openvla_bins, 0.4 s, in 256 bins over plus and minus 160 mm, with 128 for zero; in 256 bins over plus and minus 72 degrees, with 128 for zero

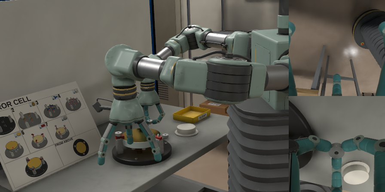R 23 117 1748, 6 96 27, 72 -23 66, 20, tips 0 -19 132, 16 8 132, -15 8 132. L -39 146 1090, 6 96 27, -2 -27 96, 142, tips 0 82 147, 71 -41 147, -71 -41 147. Base. Camera 647, -6 -96 -27

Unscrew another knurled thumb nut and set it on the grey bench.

129 147 134 130 167 138 9 128 128 128 128 128 128 128 128 128 128 128 128 128 128 128 255 128 128 128 128 128 128 128 128 128 128 128 128
